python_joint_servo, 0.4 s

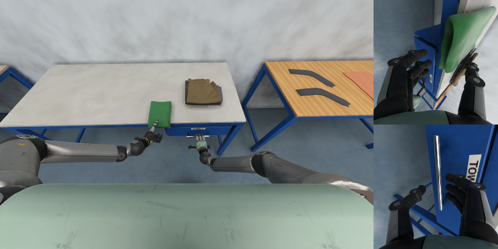R joints 33 17 -113 56 37 -37 87, 542 -93 668, 81 10 -57, 58 1 82, 41, tips 0 -30 145, 23 28 147, 0 28 147, -23 28 146. L joints 51 51 -117 101 26 -34 -93, 524 199 811, 72 -26 -64, 67 0 75, 75, tips 0 78 144, 23 -25 147, 0 -15 147, -23 -21 147. Torso joints 851. Base. Head 0 58. Camera 123 1 1563, 53 0 -85, 0 -100 0
right.servo_j([0.573, 0.288, -1.964, 0.971, 0.650, -0.647, 1.512])
right.gripper.move(0.041)
right.move_thumb(0.000, -0.030, 0.145)
right.move_index(0.023, 0.028, 0.147)
right.move_middle(0.000, 0.028, 0.147)
right.move_ring(-0.023, 0.028, 0.146)
left.servo_j([0.897, 0.898, -2.036, 1.759, 0.455, -0.586, -1.624])
left.gripper.move(0.075)
left.move_thumb(0.000, 0.078, 0.144)
left.move_index(0.023, -0.025, 0.147)
left.move_middle(0.000, -0.015, 0.147)
left.move_ring(-0.023, -0.021, 0.147)
torso.move(0.851)
base.move(0.000, 0.000, 0.000)
head.move(0.001, 1.012)

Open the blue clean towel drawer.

right.servo_j([0.566, 0.261, -1.947, 0.907, 0.621, -0.615, 1.534])
right.move_thumb(0.000, -0.031, 0.145)
right.move_middle(0.000, 0.029, 0.147)
left.move_thumb(0.000, 0.077, 0.144)
left.move_middle(0.000, -0.015, 0.146)
